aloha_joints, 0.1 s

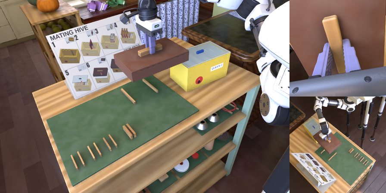R joints 33 116 -75 95 -62 101 -25, 688 166 225, 0 0 -100, 100 5 0, 20. Torso joints 580. Base. Camera 39 479 594, 71 -29 -64, -45 -89 -9
[0.582, 2.020, -1.314, 1.661, -1.090, 1.759, -0.439, 0.18, 0.580, 0.000, 0.000, 0.000]

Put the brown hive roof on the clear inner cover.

[0.724, 2.011, -1.256, 1.696, -1.080, 1.796, -0.507, 0.00, 0.580, 0.000, 0.000, 0.000]
